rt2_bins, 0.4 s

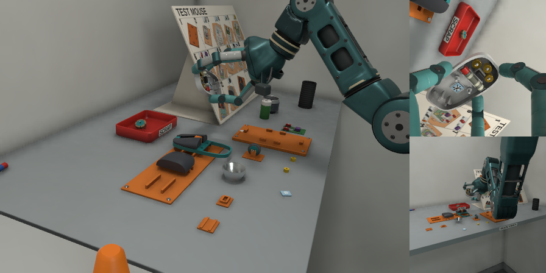R 388 -391 140, 75 -52 -40, 32 -24 91, 64, tips 0 -48 152, 36 21 153, -27 16 154. Base. Camera 633 317 307, -31 -87 -38, -95 30 8

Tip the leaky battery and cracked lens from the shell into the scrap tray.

0 149 116 129 169 106 106 169 128 128 128 128 128 128 128 128 128 128 128 128
